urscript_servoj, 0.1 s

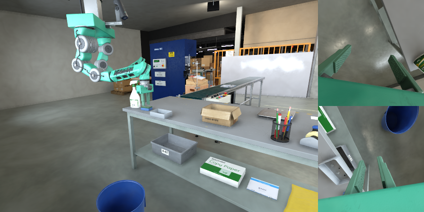R joints 23 -28 78 51 136 125 -19, 411 -414 831, 0 -1 -100, -75 -67 1, 32. L joints 39 -25 62 79 112 158 73, 321 494 897, 0 0 -100, 0 -100 0, 104. Torso joints 277. Base. Camera 496 -1540 1102, 0 97 -24, 100 -1 -4
servoj([0.4048, -0.4954, 1.3631, 0.8876, 2.3660, 2.1855, -0.3324]) # right
rq_move(177) # right
servoj([0.6759, -0.4416, 1.0852, 1.3865, 1.9465, 2.7505, 1.2713]) # left
rq_move(0) # left
set_torso([0.277])
set_base([0.000, 0.000, 0.0000])

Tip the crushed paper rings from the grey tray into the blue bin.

servoj([0.2808, -0.4417, 1.3144, 0.8776, 2.3733, 2.1795, -0.2238]) # right
servoj([0.6764, -0.4410, 1.0854, 1.3858, 1.9474, 2.7512, 1.2708]) # left
set_base([0.000, 0.000, 0.0001])
